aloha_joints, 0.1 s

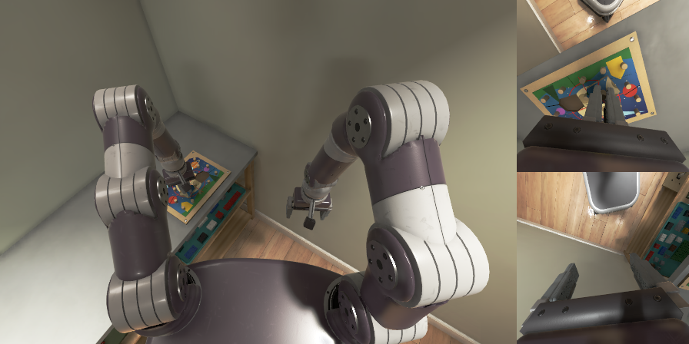R joints -14 14 34 119 0 13 14, 328 -123 923, 0 0 -100, 0 100 0, 94. L joints 16 59 -1 104 0 18 9, 446 303 831, -1 0 -100, -43 90 0, 11. Torso joints 744. Base. Camera 14 5 1608, 56 3 -83, 6 -100 0
[0.286, 1.032, -0.014, 1.822, -0.005, 0.312, 0.159, 0.11, -0.241, 0.238, 0.600, 2.074, -0.005, 0.229, 0.245, 1.00, 0.744, 0.000, 0.000, 0.000]

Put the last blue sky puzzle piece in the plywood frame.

[0.213, 1.145, -0.063, 1.616, -0.003, 0.444, 0.086, 0.00, -0.240, 0.238, 0.600, 2.075, -0.001, 0.229, 0.241, 1.00, 0.744, 0.000, 0.000, 0.000]
